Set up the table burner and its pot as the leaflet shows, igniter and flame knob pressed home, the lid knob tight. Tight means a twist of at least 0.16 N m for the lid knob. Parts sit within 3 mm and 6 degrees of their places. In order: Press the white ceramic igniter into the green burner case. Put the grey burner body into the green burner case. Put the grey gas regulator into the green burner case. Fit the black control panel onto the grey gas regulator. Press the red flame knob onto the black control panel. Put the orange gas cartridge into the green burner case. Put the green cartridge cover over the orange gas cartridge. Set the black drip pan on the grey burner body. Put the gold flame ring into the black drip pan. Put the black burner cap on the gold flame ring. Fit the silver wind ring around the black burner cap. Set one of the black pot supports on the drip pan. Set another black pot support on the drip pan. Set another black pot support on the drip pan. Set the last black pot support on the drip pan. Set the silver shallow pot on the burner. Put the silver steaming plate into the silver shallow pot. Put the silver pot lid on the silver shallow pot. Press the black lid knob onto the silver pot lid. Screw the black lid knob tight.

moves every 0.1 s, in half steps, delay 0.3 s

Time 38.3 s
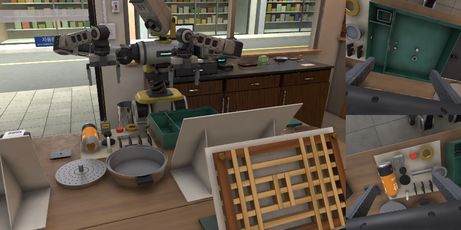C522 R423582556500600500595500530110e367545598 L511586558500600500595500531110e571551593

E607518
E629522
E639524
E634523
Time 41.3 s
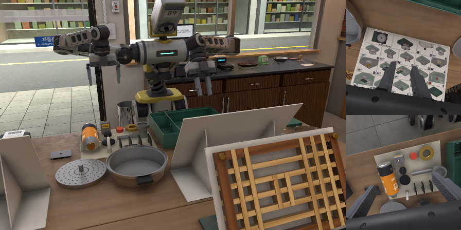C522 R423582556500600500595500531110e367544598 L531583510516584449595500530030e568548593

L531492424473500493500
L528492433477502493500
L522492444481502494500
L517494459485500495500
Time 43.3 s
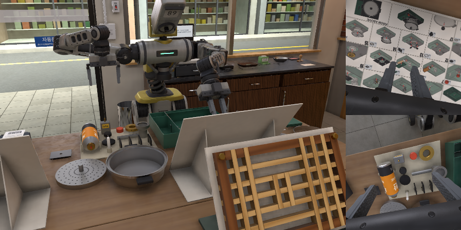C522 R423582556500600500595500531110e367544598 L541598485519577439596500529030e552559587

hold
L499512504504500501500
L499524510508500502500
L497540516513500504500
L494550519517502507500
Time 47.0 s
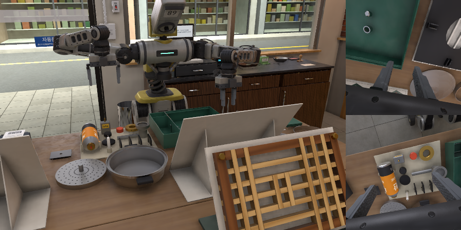C522 R423582556500600500595500531110e367544598 L563608555503599490596500529040e602563619

L532502544508500502500
L522504530
L511502518504500501500
L506500508
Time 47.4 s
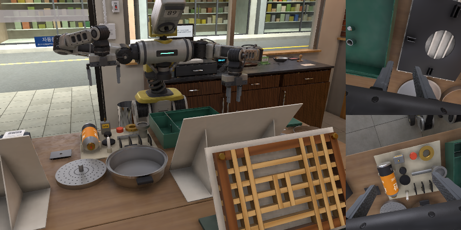C522 R423582556500600500595500531110e367544598 L571609567501600496596500529040e609563631

L501500503
hold
hold
hold
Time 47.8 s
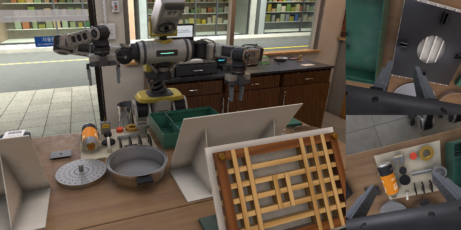C522 R423582556500600500595500531110e367544598 L575609573500600500596500529040e610563635

hold
R497502497501502498500
R494504494501504496500
R488504490499506496500
R487506488499508496500e495514509
R484510484500508494500e494514511 Le500494500
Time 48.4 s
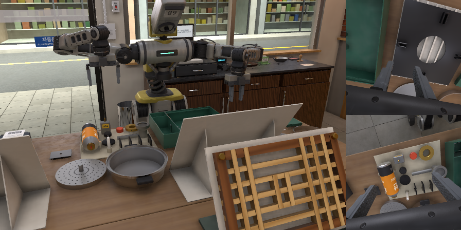C522 R423583555501600500596499530110e367545598 L575609573500600500596500529040e610563635

R483512482501510492500
R481514479501510490500e492526506
R484520478502510488500
R485524474502510488500e496532501
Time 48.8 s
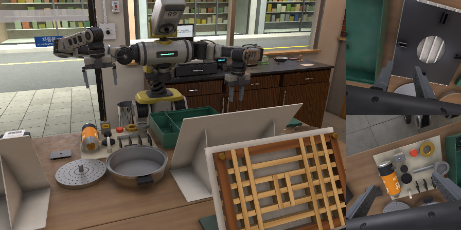C522 R420584552506600500597495524110e366548599 L575609573500600500596500529040e610563635

R488530473504510489500e499530497
R492528472502508488500
R497534472504506489500e504540487 Le501500498
R502538467503504490500e505524485
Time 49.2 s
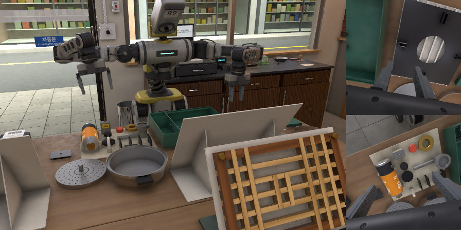C522 R416589547515599501598485516110e365556600 L575609573500600500596500529040e611562636

R509536465502502492500e509528478
R515536465504500493500e516534469
R520536464504498495500e519526466
R524536464503496497500e522520463
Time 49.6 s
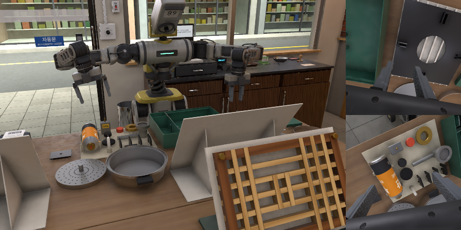C522 R416597540523597503597477512110e366564597 L575610574500600500596500529040e611563636

R529532463502494501500e525516460
R531526462499492504500e528510459
R531520464498492506500e527502460
R528516465498492508500e530494459
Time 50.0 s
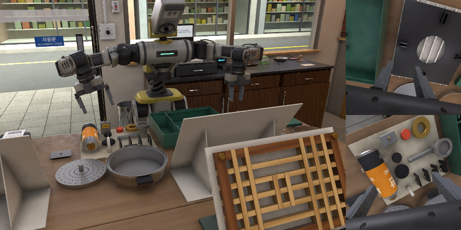C522 R421604532526596507595473513110e370570590 L575609573500600500596500529040e611563635

R524512464497490510500e529490461
R522508465496490511500e528486465
R517502466496492513500e527482467
R512498468494494513500e526478471
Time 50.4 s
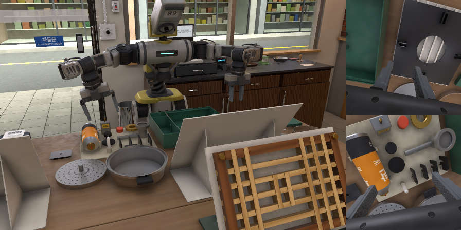C522 R427609524521598507596478520110e377571580 L575609573500600500596500529040e611563635

R509494471494494513500e522478476
R506494475494494513500
R504492476494496513500e518482483
R502492480495498509500
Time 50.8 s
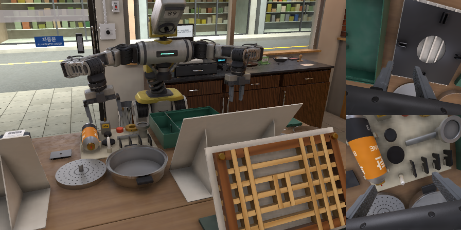C522 R430609518512599505596487525110e383567573 L575609573500600500596500529040e611563635

R499492485496498507500e509482490
R499496489498498506500
R501494492497498503500
hold
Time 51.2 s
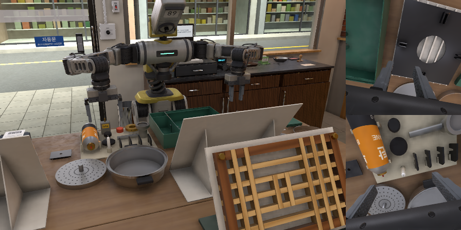C522 R431607512503600501596497529110e387563569 L575609573500600500596500529040e611562635

hold
hold
R500510500500500500460
R501522498502502501460
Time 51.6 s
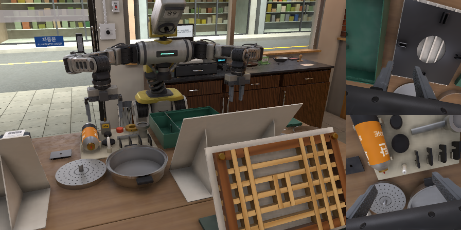C522 R431606511500600500595500530110e388562568 L575609573500600500596500529040e611563635

R502534494502502501460
R505542491499500502460
R504552493
R502558494500500500500
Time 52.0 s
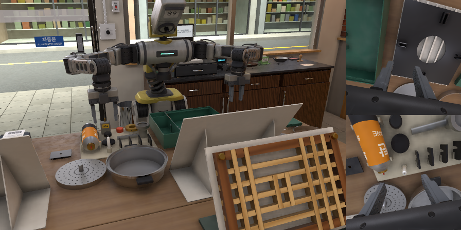C522 R431610510500600500596500529056e388562568 L575609573500600500596500529040e611563636

R501560498
R500560500
R499554502
R500544500
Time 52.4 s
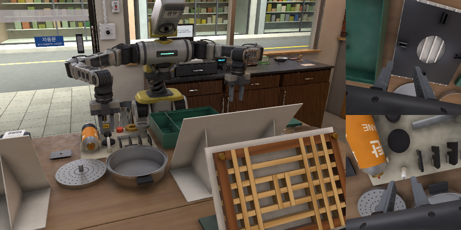C522 R432620509500600500596500530030e390566567 L575609573500600500596500529040e611563636

R500530500
R498518499
R498508499
hold
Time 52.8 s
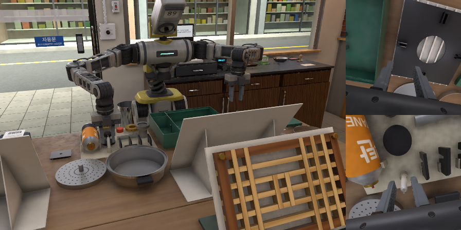C522 R432632509500600500596500529030e390570567 L575609573500600500596500529040e611563636

hold
hold
R500500500500500500492
hold
hold
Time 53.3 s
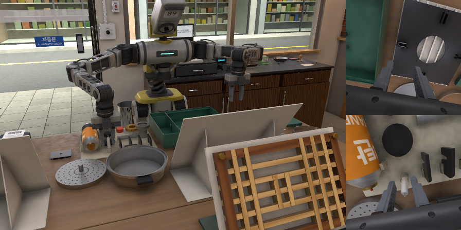C522 R432634509500600500596500530030e390571567 L575609573500600500596500529040e611563636

R500500500500500500492
hold
R500500500500500500494
hold
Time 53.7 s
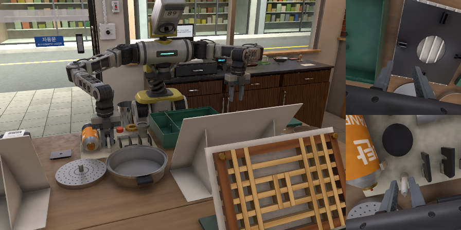C522 R432634509500600500596500529022e390571567 L575609573500600500596500529040e611563636

hold
hold
R498500499500500500496
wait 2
R498484499e501486496
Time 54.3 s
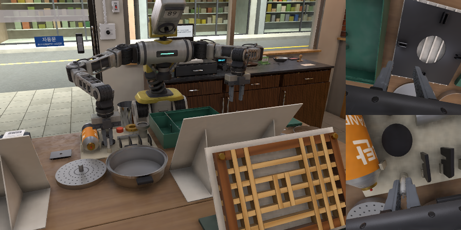C522 R432634509500600500596500530011e390571567 L575609573500600500596500529040e611563636

R499468497
R498446499
R496430499
R500418500
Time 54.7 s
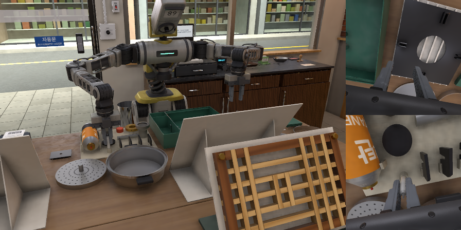C522 R432632509500600501595500530011e390570567 L575609573500600500596500529040e611563636

R508418502
R522430509
R536446518
R553468525
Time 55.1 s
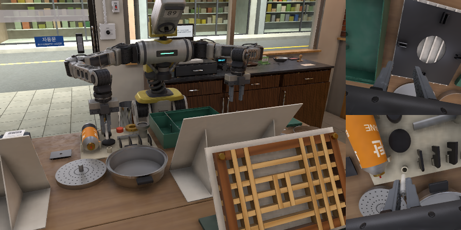C522 R432616509500600500596500529011e389565567 L575609573500600500596500529040e611562635

R567488532
R577498535
R581500536
R583502537
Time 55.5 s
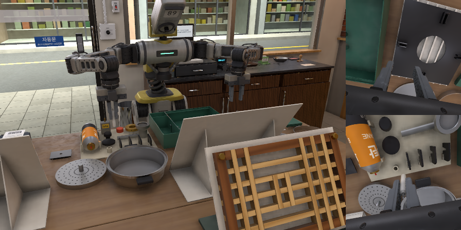C522 R441606513500600500596500530011e391561566 L575609573500600500596500529040e611562636

R585504538
R584502539e545496477
R582500539
R582498539
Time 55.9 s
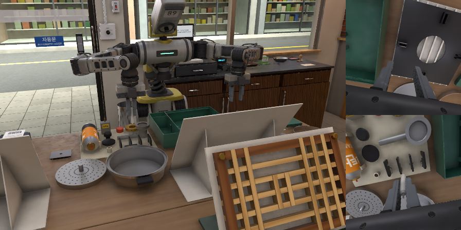C522 R456606520500600500596500530011e398562561 L575609573500600500596500529040e611562636

R582500539
R580502540
R580502540
R580502540
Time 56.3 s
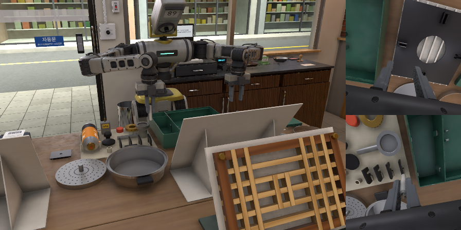C522 R475607529500600500596500530011e409562556 L575609573500600500596500529040e611563635

R580500538
R581500536
R581502534
R583506531
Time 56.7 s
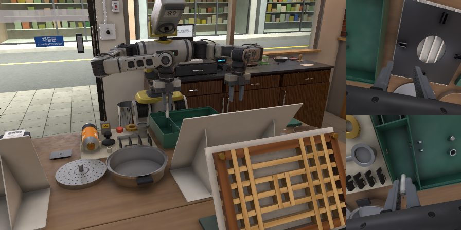C522 R495607539500600500596500530011e423562553 L575609573500600500596500529040e611563635

R581510528
R584512527
R584516527
R570530524
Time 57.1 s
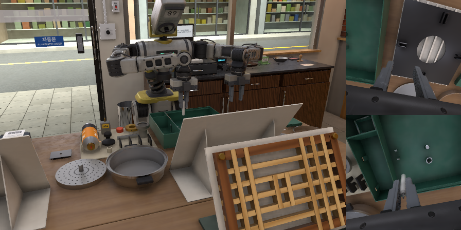C522 R513608546499600500596500530011e439562552 L575609573500600500596500529040e611563635

R550546516
R527552507
R510552503
R500540500
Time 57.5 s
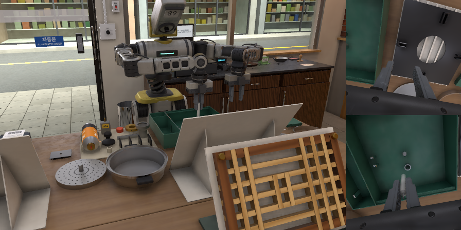C522 R529613552499600500596501530011e456563555 L575609573500600500596500529040e611563635

R498526499
R498512499
hold
hold
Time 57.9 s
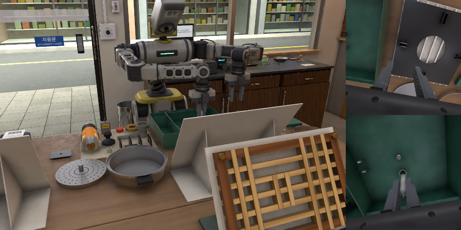C522 R531623552500600500596500530011e459568557 L575609573500600500596500529040e611563635

R500500500
R500502500
R500506500
R498508499
R498508499
R498508499
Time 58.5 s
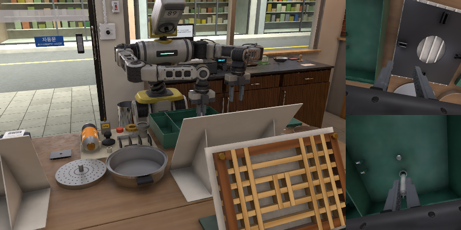C522 R531624552500600500596500530011e459569557 L575609573500600500596500529040e611563636

R501506498
R501506498
R500508500
R498508499
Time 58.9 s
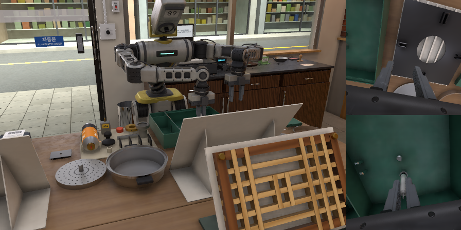C522 R531626552500600500596500530011e459570557 L575609573500600500596500529040e611563636

R499506497
R501506498
R502506501
R500506500
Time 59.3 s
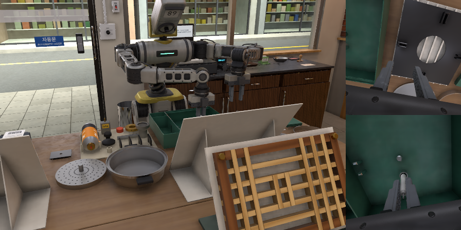C522 R531628552500600500596500530011e459571557 L575609573500600500596500529040e611563636

R500506500
R500508500
R500508500
R500506500
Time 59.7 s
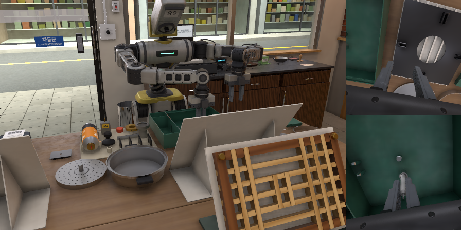C522 R531629552500600500596500530011e459571557 L575609573500600500596500529040e611563636

R497506501
R497506501
R498506499
R498508499
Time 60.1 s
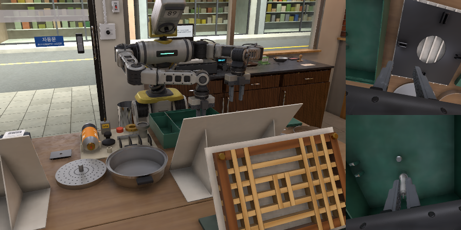C522 R531630552500600500596500530011e459572557 L575609573500600500596500529040e611563636

R500508500
R500508500
R500508500
R500506500
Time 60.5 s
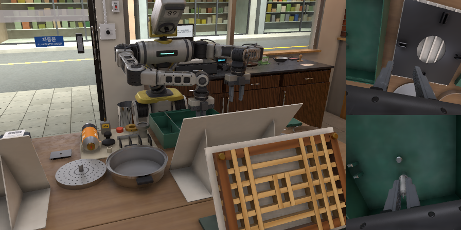C522 R531632552500600500596500530011e459573557 L575609573500600500596500529040e611563636

R500508500
R500510500
R500500500
hold
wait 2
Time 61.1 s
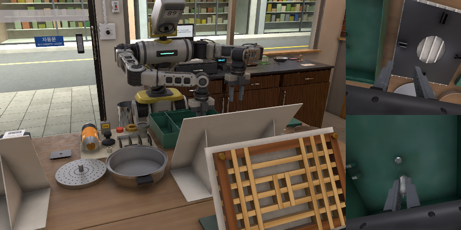C522 R531633552500600500596500530011e459573557 L575609574500600500596500529040e611563636

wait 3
R498502499
R498504499
R498506499
R498508499
R498510499
R498512499
R498514499
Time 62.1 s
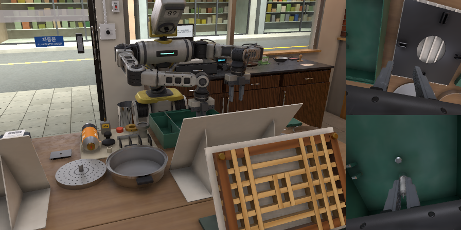C522 R531633552500600500596500530011e459573557 L575609574500600500596500529040e611563636

R498516499
R497518501
R497520501
hold
R500502500
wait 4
